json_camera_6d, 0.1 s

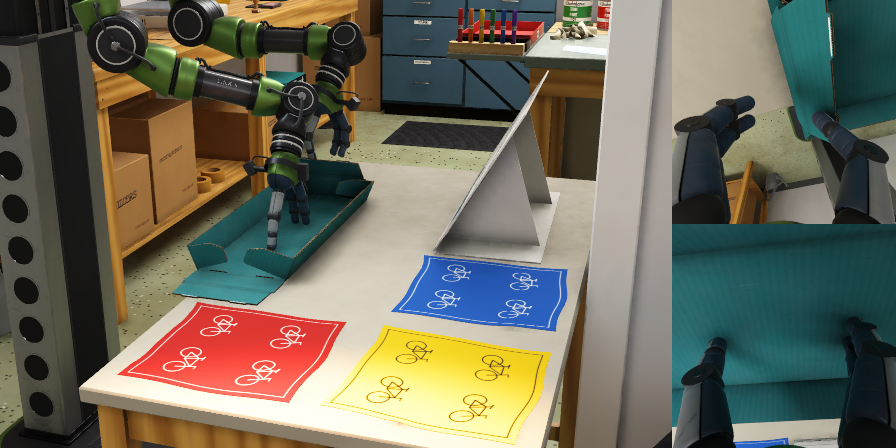R -94 10 1780, 2 94 34, 32 -33 89, 126, tips 0 -75 146, 12 74 147, -12 74 147. L -23 -153 2005, -1 95 32, -66 23 -72, 63, tips 0 40 145, 12 -40 146, -12 -40 147. Base. Camera 621, -1 -94 -34
{"right": {"position": [-0.094, 0.010, 1.780], "rotation": [-0.946, -0.095, 0.310, 0.324, -0.325, 0.889], "gripper": 0.126, "thumb": [0.000, -0.075, 0.146], "index": [0.012, 0.074, 0.147], "middle": [-0.012, 0.074, 0.147]}, "left": {"position": [-0.023, -0.153, 2.005], "rotation": [0.755, 0.212, -0.620, -0.655, 0.234, -0.718], "gripper": 0.063, "thumb": [0.000, 0.040, 0.145], "index": [0.012, -0.040, 0.146], "middle": [-0.012, -0.040, 0.147]}, "base": [0.000, 0.000, 0.000]}

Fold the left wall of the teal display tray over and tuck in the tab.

{"right": {"position": [-0.095, 0.016, 1.782], "rotation": [-0.946, -0.099, 0.307, 0.323, -0.326, 0.889], "gripper": 0.117, "thumb": [0.000, -0.070, 0.148], "index": [0.012, 0.070, 0.148], "middle": [-0.012, 0.072, 0.148]}, "left": {"position": [-0.023, -0.148, 2.008], "rotation": [0.844, 0.167, -0.510, -0.534, 0.179, -0.826], "gripper": 0.066, "thumb": [0.000, 0.044, 0.145], "index": [0.012, -0.040, 0.147], "middle": [-0.012, -0.041, 0.147]}, "base": [0.000, 0.000, 0.000]}
